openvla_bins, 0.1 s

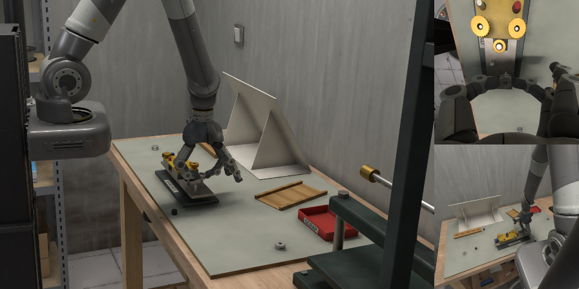R -43 94 1669, -2 95 32, 93 -10 36, 19, tips 0 -24 157, 30 95 176, 0 18 160, -30 101 174. Base. Camera 707, 3 -95 -32

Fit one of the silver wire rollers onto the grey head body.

128 128 128 128 128 128 7 128 128 128 128 128 128 128 128 128 128 128 128 128 128 128
